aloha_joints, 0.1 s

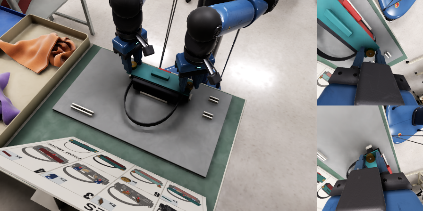R joints -25 12 96 0 -108 122, 466 -35 83, 0 0 -100, -99 12 0, 34. L joints -10 1 110 0 -110 -122, 431 157 84, 1 0 -100, -75 67 0, 34. Torso joints 787. Base. Camera 825 291 632, -44 -27 -86, -56 83 3
[-0.170, 0.021, 1.913, -0.006, -1.926, -2.133, 0.36, -0.439, 0.213, 1.668, -0.002, -1.882, 2.131, 0.37, 0.787, 0.000, 0.000, 0.000]

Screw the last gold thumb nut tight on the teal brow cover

[-0.168, 0.022, 1.911, -0.004, -1.930, -1.662, 0.36, -0.439, 0.212, 1.672, -0.002, -1.884, 1.660, 0.37, 0.787, 0.000, 0.000, 0.000]
